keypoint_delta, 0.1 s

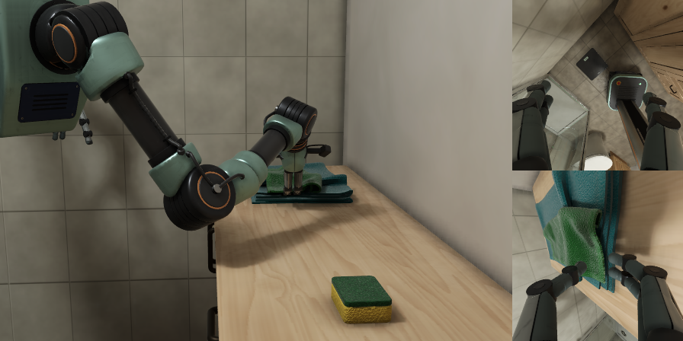R 82 284 1397, 0 70 72, 5 72 -70, 30, tips 0 -24 145, 12 23 147, -12 23 146. L -508 217 1659, 0 100 0, 76 0 -65, 126, tips 0 75 145, 12 -74 147, -12 -74 147. Camera 348, 0 19 98, 100 0 0

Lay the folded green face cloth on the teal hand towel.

R500474505499502499499502498t500499500i500500500m500500500 L500500500486500511513500488t500488500i500512500m500512500
